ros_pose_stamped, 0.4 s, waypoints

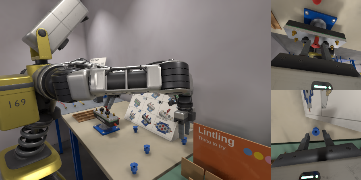R 483 -372 54, 0 0 -100, 100 0 0, 44. L 365 61 138, -49 8 -87, -16 -99 0, 35. Base. Camera -137 -681 405, 70 69 -20, 70 -71 -5
right_pose: {position: {x: 0.4828, y: -0.3720, z: 0.0537}, orientation: {x: 0.708, y: 0.706, z: 0.000, w: 0.000}}
right_gripper: {position: 0.0443}
left_pose: {position: {x: 0.3649, y: 0.0605, z: 0.1381}, orientation: {x: -0.963, y: 0.075, z: 0.257, w: 0.022}}
left_gripper: {position: 0.0355}
base: {forward: 0.0000, left: 0.0000, turn_left: 0.000}

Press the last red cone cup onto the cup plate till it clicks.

right_pose: {position: {x: 0.4828, y: -0.3723, z: 0.0532}, orientation: {x: 0.708, y: 0.706, z: -0.002, w: 0.000}}
left_pose: {position: {x: 0.3698, y: 0.0598, z: 0.1453}, orientation: {x: -0.963, y: 0.076, z: 0.259, w: 0.021}}
left_gripper: {position: 0.0405}
base: {forward: -0.0006, left: 0.0000, turn_left: 0.000}
